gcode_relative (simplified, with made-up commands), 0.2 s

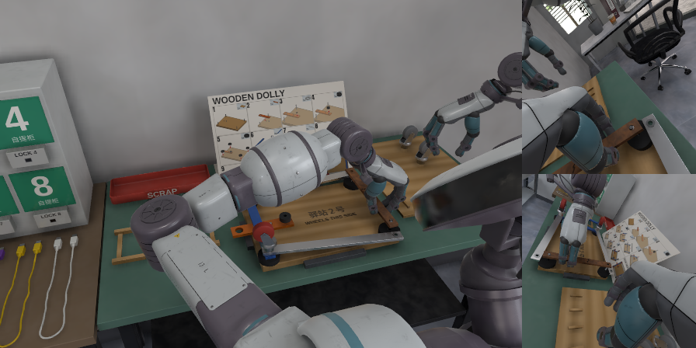R 737 -379 164, 0 0 -100, 50 87 0, 39, tips 21 28 153, 30 87 155, 6 87 154. L 663 -157 70, 8 0 -100, -3 100 0, 19, tips 21 -37 153, 29 -77 154, 6 -77 154. Base. Camera -89 341 771, 80 -19 -57, -25 -97 -3

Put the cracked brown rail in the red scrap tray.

T2 G91 G1 X0.4 Y0.0 Z2.3 A0.0 B0.5 C0.0 S4.0
